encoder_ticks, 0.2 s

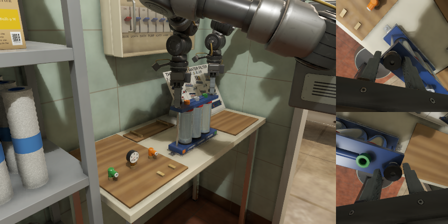R joints 119 2 -128 101 -49 22 -22, 503 -58 211, 0 0 -100, 49 -87 0, 41. L joints 110 24 -114 106 -70 13 22, 511 186 209, 0 0 -100, 51 -86 0, 41. Torso joints 756. Base. Camera -16 883 481, 60 -73 -34, -77 -64 1
3403,2067,591,3195,1494,2302,1798,41,3301,2321,746,3255,1254,2201,2293,41,756,0,0,2048

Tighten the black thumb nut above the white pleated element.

3406,2067,587,3196,1501,2300,1465,41,3292,2326,766,3253,1236,2198,2623,41,755,0,0,2048
